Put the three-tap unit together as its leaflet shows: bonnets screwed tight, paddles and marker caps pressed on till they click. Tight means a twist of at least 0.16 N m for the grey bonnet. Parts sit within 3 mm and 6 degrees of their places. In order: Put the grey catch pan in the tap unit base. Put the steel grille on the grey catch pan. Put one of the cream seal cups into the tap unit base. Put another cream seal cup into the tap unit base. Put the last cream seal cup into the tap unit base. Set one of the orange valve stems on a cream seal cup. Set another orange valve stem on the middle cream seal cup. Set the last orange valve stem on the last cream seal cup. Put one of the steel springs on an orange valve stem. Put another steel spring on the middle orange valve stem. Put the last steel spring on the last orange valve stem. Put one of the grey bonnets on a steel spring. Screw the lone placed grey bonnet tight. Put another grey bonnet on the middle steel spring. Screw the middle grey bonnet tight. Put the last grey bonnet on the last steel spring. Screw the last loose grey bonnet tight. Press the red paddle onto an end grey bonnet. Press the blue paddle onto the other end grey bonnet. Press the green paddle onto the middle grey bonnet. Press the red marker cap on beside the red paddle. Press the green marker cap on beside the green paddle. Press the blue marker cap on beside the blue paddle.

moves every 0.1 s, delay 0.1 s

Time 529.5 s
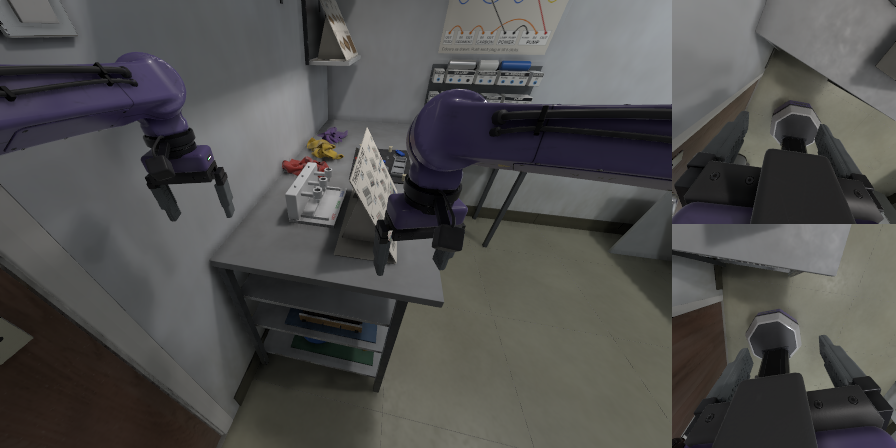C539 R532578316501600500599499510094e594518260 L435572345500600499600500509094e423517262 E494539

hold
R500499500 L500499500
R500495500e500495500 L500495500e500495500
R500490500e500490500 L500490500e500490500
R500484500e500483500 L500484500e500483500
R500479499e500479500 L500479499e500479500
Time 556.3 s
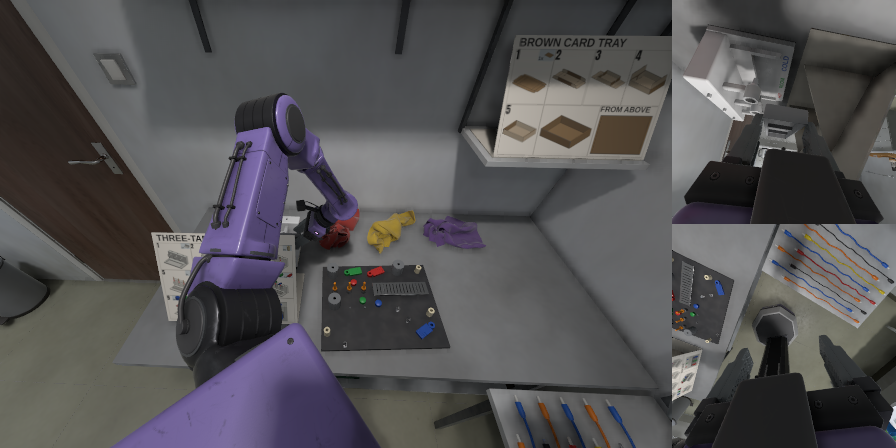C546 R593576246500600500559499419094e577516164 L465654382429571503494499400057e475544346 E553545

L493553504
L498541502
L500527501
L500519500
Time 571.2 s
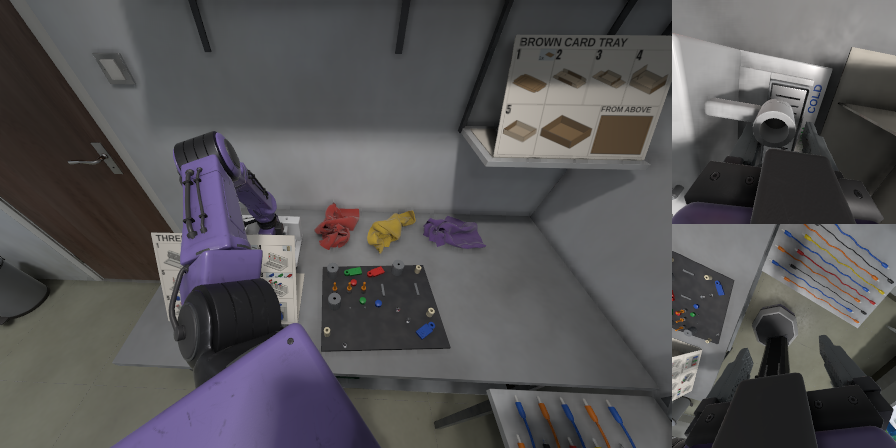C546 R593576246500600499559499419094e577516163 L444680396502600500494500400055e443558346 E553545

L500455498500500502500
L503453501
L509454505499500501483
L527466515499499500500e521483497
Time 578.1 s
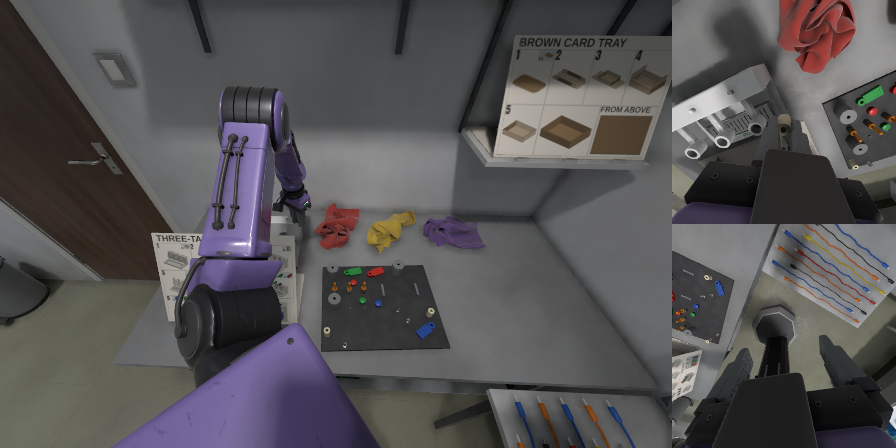C546 R593576246500600499559499419094e576516163 L464653402501600499580499440018e470539343 E553545

L422503499500487501500e466509502
L423504498500486501500
L425506497500486501500
L428508496500487501500
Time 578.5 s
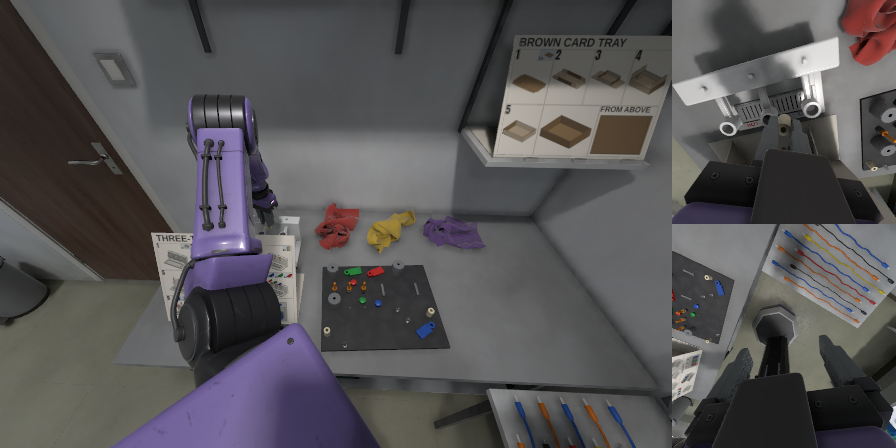C546 R593576246500600500559499419094e576516163 L436654402501600499589499455018e457542344 E553545

L440508496500490501500
L455507497500492501500
L471506499501495500500
L481506500501496500500
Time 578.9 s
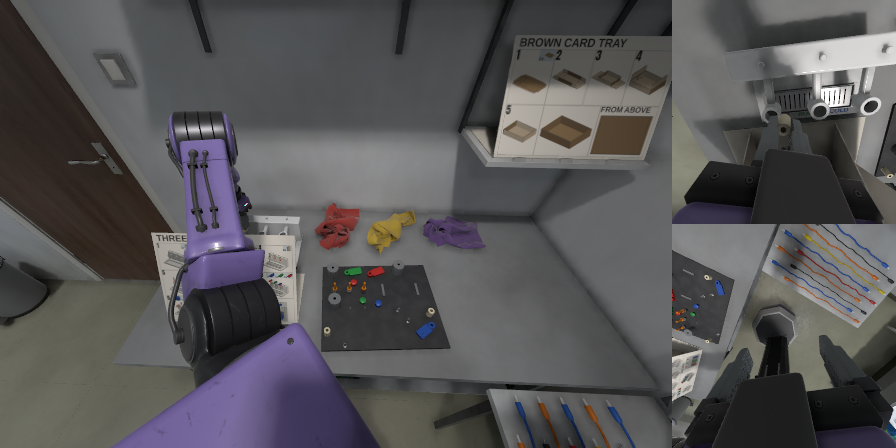C546 R593576246500600500559499419094e577516163 L416657401500600499594499466018e447548344 E553545

L490505500
hold
hold
hold
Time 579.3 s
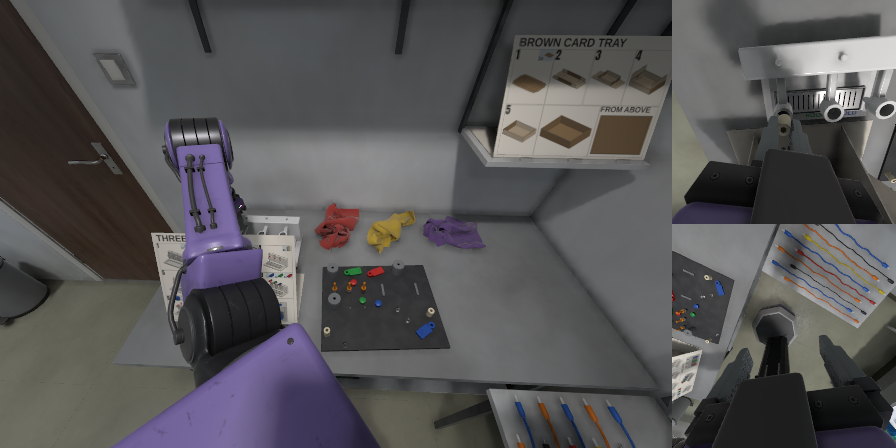C546 R593576246500600499559499419094e577516163 L412659401500600500595500469018e444550344 E553545

hold
hold
hold
hold
L501499500
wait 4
L498502500
L497504500
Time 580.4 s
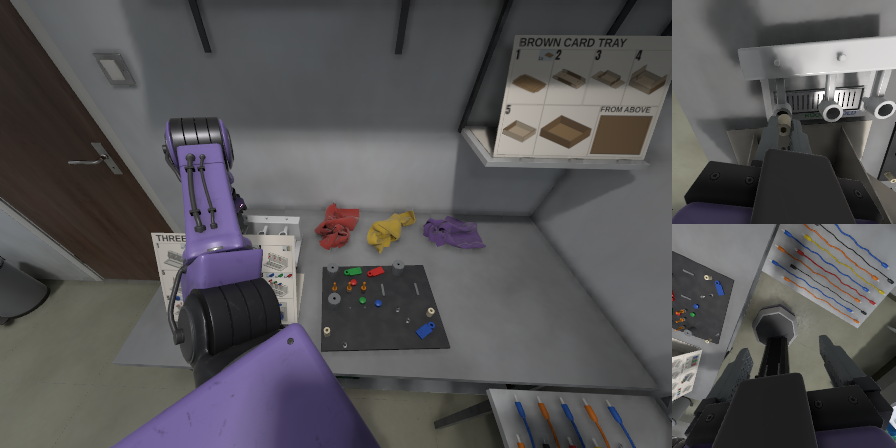C546 R593576246500600499559499419094e576516163 L412659401500600500595500469018e444550344 E553545

hold
hold
hold
hold
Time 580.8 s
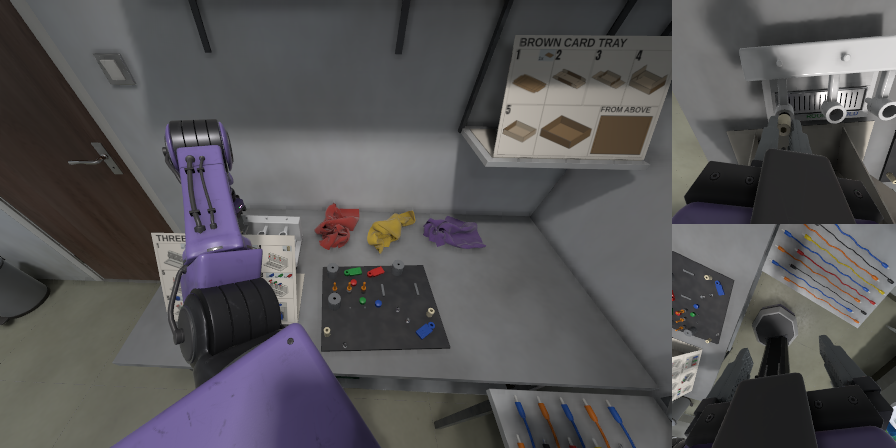C546 R593576246500600499559499419094e576516163 L412660401500600500595500469018e443551344 E553545

L500502500
L500505501
L500509501
L500511500
L500512500
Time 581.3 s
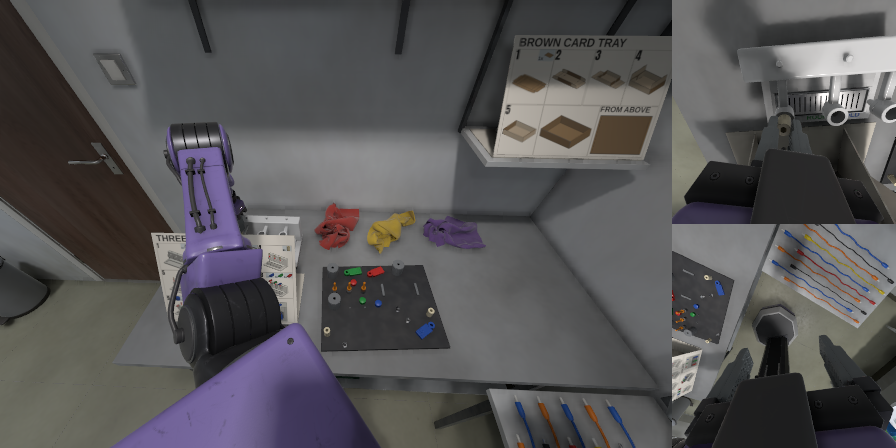C546 R593576246500600499559499419094e576516163 L412662401500600500595500469018e443553345 E553545

L500511499
L500507499
hold
hold
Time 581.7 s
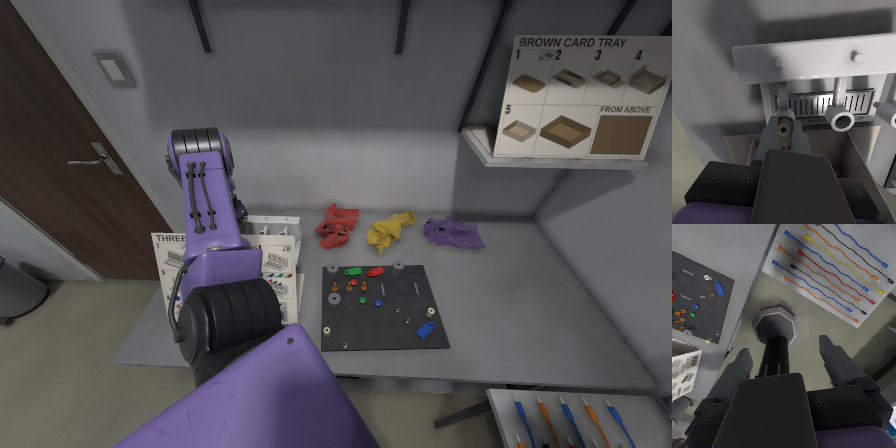C546 R593576246500600500559499419094e576516163 L412665401500600500595500469018e442555345 E553545

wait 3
L501501500
hold
hold
L500501500500500500516
hold
hold
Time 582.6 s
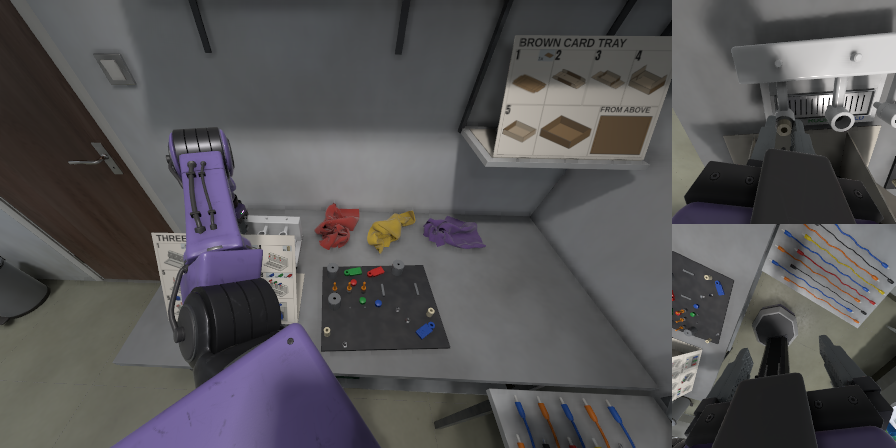C546 R593576246500600500559499419094e577516164 L412665401500600500595500469034e442555346 E553545

hold
L501492500
L501479501
L513468502500499500500
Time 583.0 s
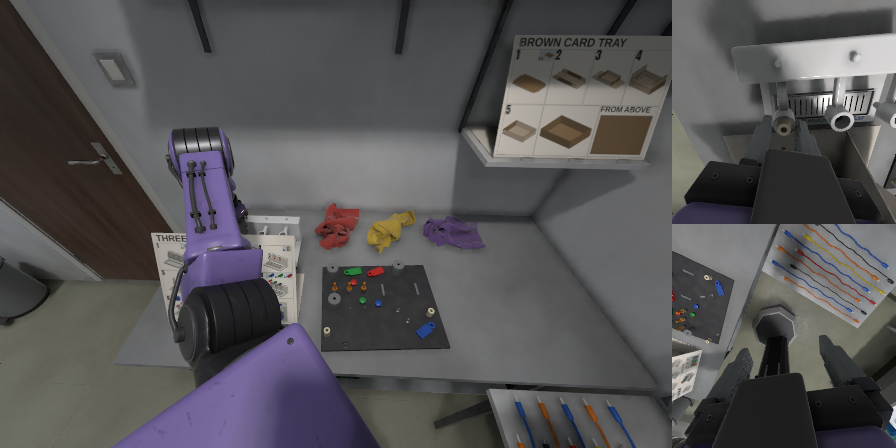C546 R593576246500600499559499419094e577516163 L412664401500600500595500469034e442555345 E553545

L532464502499497500500
L553468503499495500504
L567476505500493500500
L573485505500492500500
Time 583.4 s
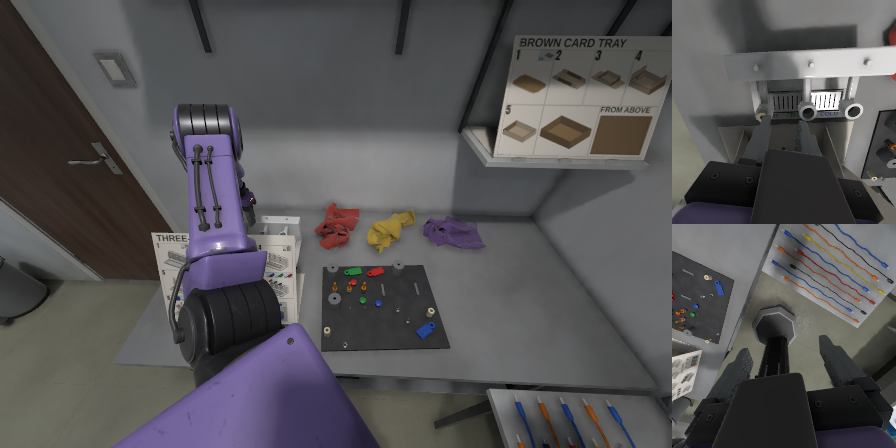C546 R593576246500600499559499419094e577516164 L428651403500600500597500474038e454542343 E553545

L575491504499492500500
L575494502499491499500
L576496500499491499500
L575498497500490499500
